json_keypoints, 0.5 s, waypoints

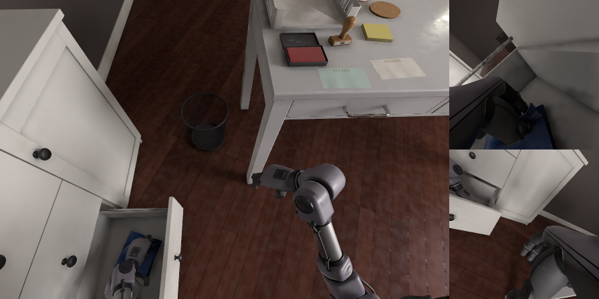R 355 -223 487, 0 0 -100, 76 64 0, 60, tips 15 9 125, 24 84 125, 5 84 125, -11 40 66, -27 37 60. L 374 277 138, 14 -6 -99, -87 48 -15, 2, tips 16 -41 122, 21 -59 125, 5 -57 124, -12 -42 56, -28 -40 51. Base. Head -20 62. Camera 221 -22 1145, 44 -16 -88, -34 -94 0
{"right": {"points": [355.7, -222.8, 606.6, 324.7, -248.8, 486.8, 386.1, -197.0, 486.5], "thumb": [15.5, 8.9, 124.5], "index": [23.9, 84.1, 125.4], "middle": [5.0, 84.2, 125.2], "ring": [-11.3, 39.8, 66.3], "little": [-27.0, 37.3, 59.9]}, "left": {"points": [356.7, 283.9, 256.8, 364.2, 281.9, 136.6, 383.1, 271.4, 140.0], "thumb": [15.6, -40.9, 122.1], "index": [21.5, -58.6, 124.5], "middle": [5.0, -57.1, 123.7], "ring": [-11.7, -41.7, 56.5], "little": [-27.6, -39.6, 51.3]}, "base": [0.0, 0.0, 0.000], "head": [-0.350, 1.081]}

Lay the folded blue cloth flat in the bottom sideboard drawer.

{"right": {"points": [355.6, -222.7, 606.6, 324.6, -248.7, 486.8, 385.9, -197.0, 486.5], "thumb": [15.6, 8.9, 124.5], "index": [23.8, 84.7, 125.4], "middle": [5.0, 85.0, 124.4], "ring": [-11.3, 39.6, 66.6], "little": [-27.0, 37.3, 60.2]}, "left": {"points": [347.8, 278.9, 280.6, 351.5, 283.3, 160.4, 367.2, 271.1, 162.1], "thumb": [16.7, -50.0, 118.9], "index": [20.5, -51.6, 122.5], "middle": [5.0, -51.4, 121.7], "ring": [-11.6, -43.3, 55.7], "little": [-27.3, -39.5, 51.3]}, "base": [0.1, 0.0, 0.000]}
